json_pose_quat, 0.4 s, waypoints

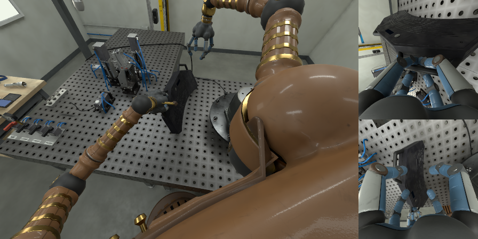R 749 -675 372, 6 11 -99, -94 33 -2, 84, tips 0 -52 179, 52 0 179, 0 52 179, -52 0 179. L 626 -304 243, 48 -57 -66, -87 -19 -46, 2, tips 0 11 177, 9 1 179, 0 -10 179, -7 0 177. Camera 99 -49 844, 47 -34 -81, -58 -81 0
{"right": {"position": [0.749, -0.675, 0.372], "rotation": [0.055, -0.579, 0.813, 0.026], "gripper": 0.084, "thumb": [0.000, -0.052, 0.179], "index": [0.052, 0.000, 0.179], "middle": [0.000, 0.052, 0.179], "ring": [-0.052, 0.000, 0.179]}, "left": {"position": [0.626, -0.304, 0.243], "rotation": [0.044, 0.657, -0.633, 0.408], "gripper": 0.002, "thumb": [0.000, 0.011, 0.177], "index": [0.009, 0.001, 0.179], "middle": [0.000, -0.010, 0.179], "ring": [-0.007, 0.000, 0.177]}}

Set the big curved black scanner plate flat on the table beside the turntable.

{"right": {"position": [0.771, -0.668, 0.363], "rotation": [0.051, -0.559, 0.827, 0.013], "gripper": 0.085, "thumb": [0.000, -0.052, 0.178]}, "left": {"position": [0.595, -0.309, 0.254], "rotation": [0.032, 0.633, -0.652, 0.415], "gripper": 0.000, "thumb": [0.000, -0.016, 0.158], "index": [-0.033, 0.000, 0.143], "middle": [0.000, 0.032, 0.143], "ring": [0.031, 0.001, 0.144]}}
